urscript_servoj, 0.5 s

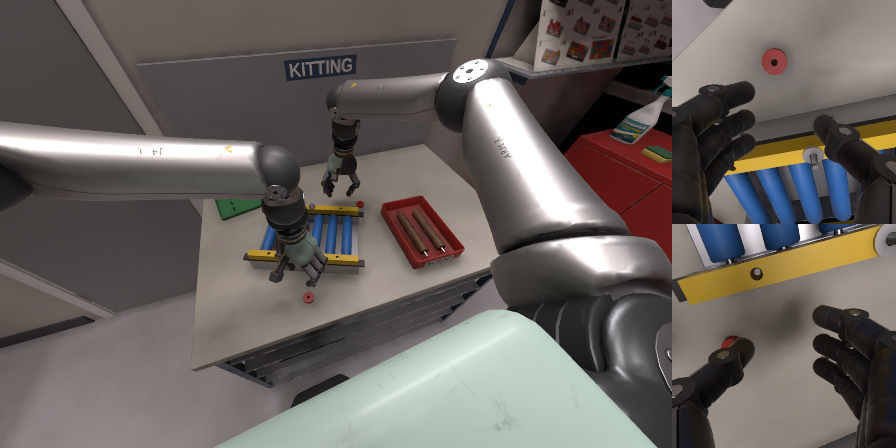R joints 107 26 -127 64 -66 27 75, 674 -270 966, 3 5 -100, 57 82 6, 44, tips 0 -32 145, 23 30 147, 0 30 146, -23 30 147. L joints 108 2 -107 104 -69 14 57, 420 -59 973, -2 -2 -100, 71 71 -3, 44, tips 0 32 145, 23 -30 147, 0 -30 147, -23 -30 147. Torso joints 756. Base. Head -22 49. Camera 128 -31 1479, 60 -25 -76, -38 -92 0
servoj([1.8592, 0.4464, -2.2112, 1.1161, -1.1508, 0.4667, 1.3049]) # right
rq_move(166) # right
set_thumb([0.000, -0.032, 0.145]) # right
set_index([0.023, 0.030, 0.147]) # right
set_middle([0.000, 0.030, 0.146]) # right
set_ring([-0.023, 0.030, 0.147]) # right
servoj([1.8792, 0.0431, -1.8605, 1.8220, -1.2058, 0.2406, 0.9934]) # left
rq_move(166) # left
set_thumb([0.000, 0.032, 0.145]) # left
set_index([0.023, -0.030, 0.147]) # left
set_middle([0.000, -0.030, 0.147]) # left
set_ring([-0.023, -0.030, 0.147]) # left
set_torso([0.756])
set_base([0.000, 0.000, 0.0000])
set_head([-0.3898, 0.8561])

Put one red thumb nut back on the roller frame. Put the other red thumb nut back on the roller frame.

servoj([1.8157, 0.4478, -2.2805, 0.9392, -1.1833, 0.5383, 0.2438]) # right
rq_move(165) # right
servoj([1.8292, 0.0051, -1.9404, 1.8799, -1.1467, 0.1353, 1.4871]) # left
set_thumb([0.000, 0.032, 0.144]) # left
set_index([0.023, -0.029, 0.147]) # left
set_base([0.000, 0.000, 0.0001])
